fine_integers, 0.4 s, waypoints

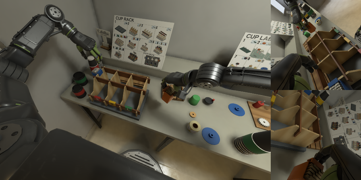R 464 -28 172, 13 -8 -99, 51 86 0, 46, tips 15 15 124, 24 76 125, 6 77 125, -10 43 55, -22 42 51. L 475 424 248, 15 0 -99, -1 100 0, 71, tips 15 -3 125, 24 -90 125, 6 -89 125, -10 -40 66, -21 -39 59. Base. Head 20 52. Camera 94 28 599, 58 21 -79, 34 -94 0
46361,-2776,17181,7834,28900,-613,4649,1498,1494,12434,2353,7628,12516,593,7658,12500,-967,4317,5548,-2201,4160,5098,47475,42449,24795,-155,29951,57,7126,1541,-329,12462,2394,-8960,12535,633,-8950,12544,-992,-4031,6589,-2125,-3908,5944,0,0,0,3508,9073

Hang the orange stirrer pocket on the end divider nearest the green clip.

47476,-911,17777,3888,29636,-178,3176,1636,3790,12027,2258,6490,12329,559,6521,12210,-977,4341,5534,-2168,4160,5096,47470,42446,24786,-152,29963,59,7171,1550,-266,12459,2385,-9061,12524,627,-9057,12535,-997,-4030,6598,-2108,-3910,5951,-1,7,1,3487,9070
